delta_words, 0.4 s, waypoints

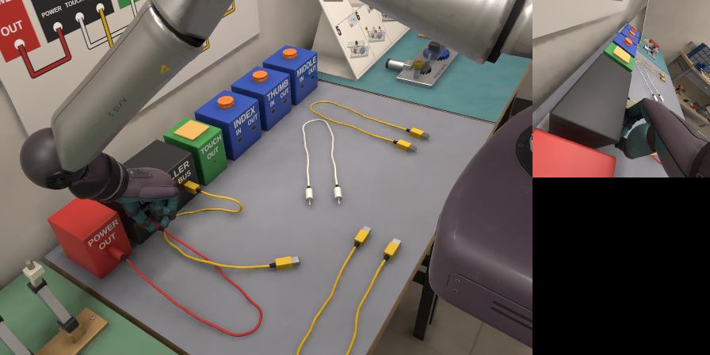R -230 547 560, -3 100 0, 68 2 73, 5, tips 14 37 124, 24 57 126, 5 57 125, -10 43 56, -22 42 51. Base. Camera 1394, -5 64 77, 100 8 0

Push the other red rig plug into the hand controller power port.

R left 15 up 2 away 6 tipleft 1 close 5t503508497i499493498m501494498r500500500l500499501 B500500500
